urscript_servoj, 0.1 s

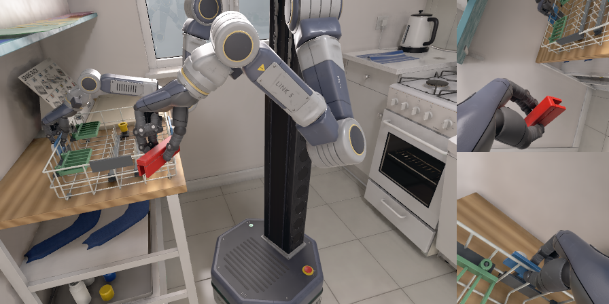R joints 15 24 6 81 -4 -59 2, 591 -382 922, 16 -7 -99, 91 -38 17, 0, tips 15 40 125, 16 55 126, 6 44 67, -10 41 59, -22 40 54. L joints 54 39 -49 115 56 -89 -42, 478 190 1079, 35 8 -93, -48 87 -11, 15, tips 16 -31 124, 24 -60 126, 6 -61 125, -10 -43 56, -22 -41 51. Torso joints 668. Base. Camera 648 627 1328, -52 -69 -50, -78 62 -6
servoj([0.2651, 0.4274, 0.1026, 1.4217, -0.0671, -1.0284, 0.0331]) # right
rq_move(255) # right
set_thumb([0.015, 0.040, 0.125]) # right
set_index([0.016, 0.055, 0.126]) # right
set_middle([0.006, 0.044, 0.067]) # right
set_ring([-0.010, 0.041, 0.059]) # right
set_little([-0.022, 0.040, 0.054]) # right
servoj([0.9393, 0.6791, -0.8590, 2.0006, 0.9697, -1.5467, -0.7249]) # left
rq_move(216) # left
set_thumb([0.016, -0.031, 0.124]) # left
set_index([0.024, -0.060, 0.126]) # left
set_middle([0.006, -0.061, 0.125]) # left
set_ring([-0.010, -0.043, 0.056]) # left
set_little([-0.022, -0.041, 0.051]) # left
set_torso([0.668])
set_base([0.000, 0.000, 0.0000])

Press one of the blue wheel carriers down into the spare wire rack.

servoj([0.2647, 0.4245, 0.1026, 1.4091, -0.0676, -1.0132, 0.0344]) # right
set_thumb([0.019, 0.075, 0.107]) # right
set_index([0.023, 0.022, 0.108]) # right
set_middle([0.006, 0.045, 0.065]) # right
set_ring([-0.010, 0.042, 0.058]) # right
set_little([-0.021, 0.041, 0.052]) # right
servoj([0.9384, 0.6796, -0.8591, 1.9995, 0.9693, -1.5461, -0.7247]) # left
rq_move(255) # left
set_thumb([0.019, -0.053, 0.116]) # left
set_index([0.022, -0.047, 0.121]) # left
set_middle([0.006, -0.053, 0.121]) # left
set_little([-0.021, -0.041, 0.052]) # left
set_base([0.000, 0.000, 0.0001])
